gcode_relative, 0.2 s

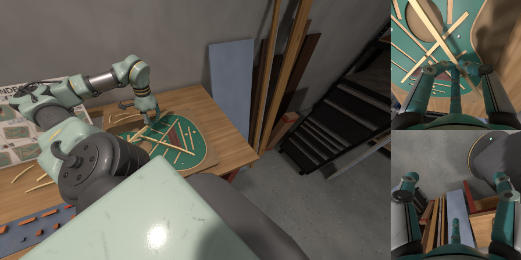R 332 -299 220, 0 0 -100, -35 94 0, 142, tips 0 -82 147, 71 41 147, -71 41 147. L 230 499 84, -7 -6 -100, -21 98 -4, 4, tips 0 14 147, 7 -5 145, -6 -4 146. Base. Head 45 50. Camera 77 55 530, 45 46 -77, 71 -71 0

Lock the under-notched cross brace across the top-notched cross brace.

T1 G91 G1 X0.3 Y-0.4 Z-0.2
T2 G91 G1 X-1.5 Y-36.1 Z-3.9 A-0.7 B0.5 C4.1 S0.0
